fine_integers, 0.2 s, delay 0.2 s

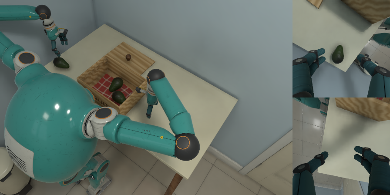R 313 -295 193, 1 0 -100, 94 33 1, 65, tips 0 -42 145, 12 41 146, -12 41 146. L 327 356 174, 7 -13 -99, -87 -49 0, 81, tips 0 50 146, 12 -48 147, -12 -49 147. Base. Camera -207 -582 1135, 48 30 -82, 60 -80 6
31258,-29520,19266,18176,25554,73,6542,0,-4188,14542,1151,4071,14640,-1152,4057,14636,32677,35628,17392,26413,-15397,1949,8122,0,4972,14560,1151,-4834,14673,-1152,-4887,14683,0,0,0

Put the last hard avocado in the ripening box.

31254,-29531,19226,18182,25556,56,6568,0,-4212,14542,1151,4107,14642,-1152,4094,14638,31531,39644,14748,25528,-16783,1861,8223,0,4995,14558,1151,-4927,14658,-1151,-4923,14681,0,-1,0
